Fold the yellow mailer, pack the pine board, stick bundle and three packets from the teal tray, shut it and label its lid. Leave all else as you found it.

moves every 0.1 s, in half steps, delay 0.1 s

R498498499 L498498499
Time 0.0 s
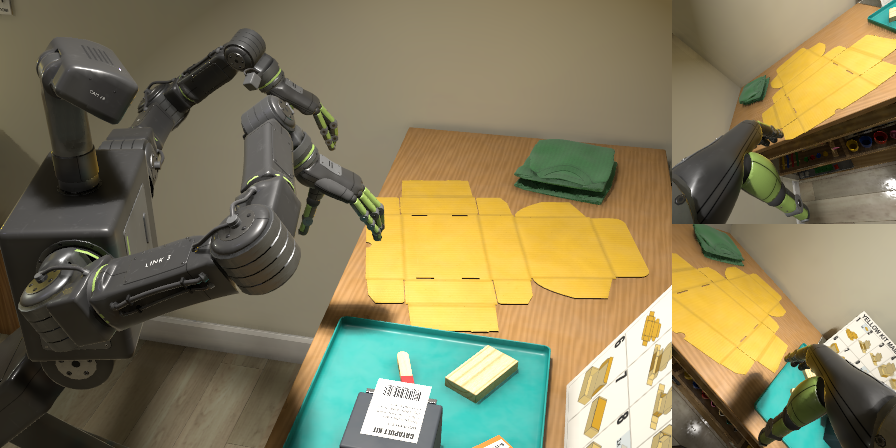C530 R499678552500600500600500502096t515488623i521606624m504606625r487607622l472604602e473640474 L481685646500600500400500498096t515512623i521394624m504394625r487393622l472396602e404679681

B502503499
B507512498
B513524497
B519535495
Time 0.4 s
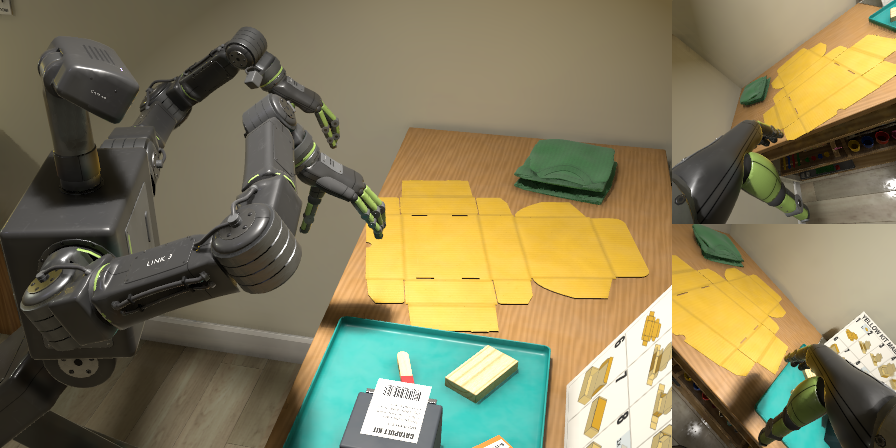C530 R502678557500600500600500501096t515488623i521606624m504606625r487607622l472604602e476640480 L484684651500600500400500499096t515512623i521394624m504394625r487393622l472396602e408679686

B524544494
B528549493
B530552492
B530553492
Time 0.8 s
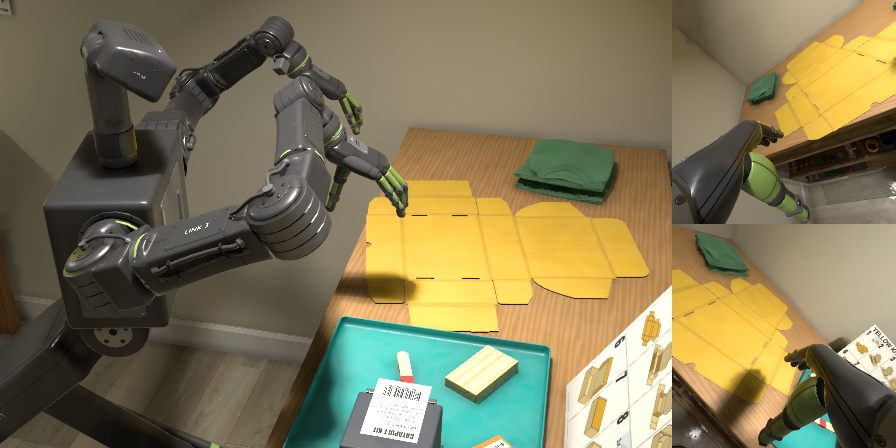C530 R515678578500600500600500499096t515488623i521606624m504606625r487607622l472604602e486640499 L500685673500600500400500501096t515512623i521394624m504394625r487393622l472396602e423679707

B528551492
B525545493
B521537494
B516528496
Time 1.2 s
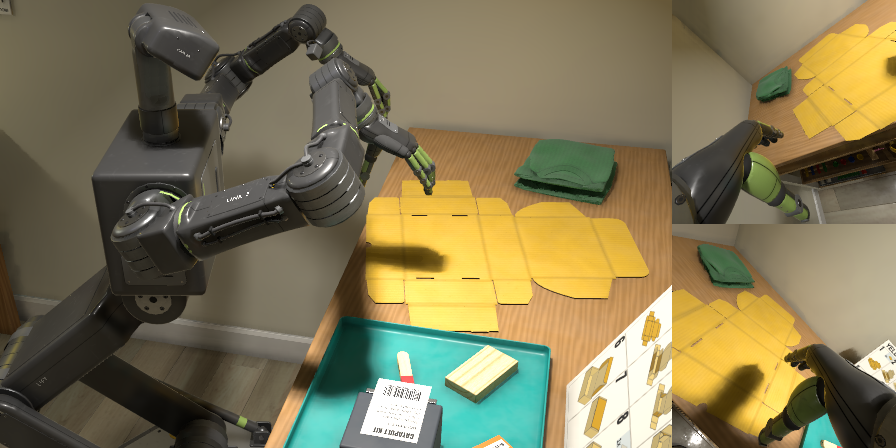C530 R527679595500600500600500497096t515488623i521606624m504606625r487607622l472604602e496640517 L513685690499600499400500503096t515512623i521394624m504394625r487393622l472396602e437678727

B509517498
hold
hold
hold
